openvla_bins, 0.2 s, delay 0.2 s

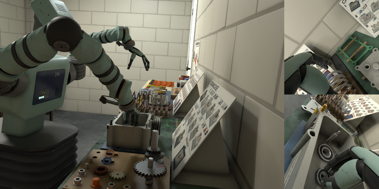R -45 140 998, -7 98 18, 53 -12 84, 12, tips 13 27 104, 20 51 105, 6 51 105. L -23 -140 1350, -6 98 18, -99 -8 11, 81, tips 13 10 103, 18 -89 104, 3 -90 105. Camera 1241, 6 -98 -18

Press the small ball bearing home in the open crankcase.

128 131 129 128 128 128 37 128 128 128 128 128 128 128 128 128 128 128 128 128 128 128 255 128 128 128 128 128 128 128 128 128
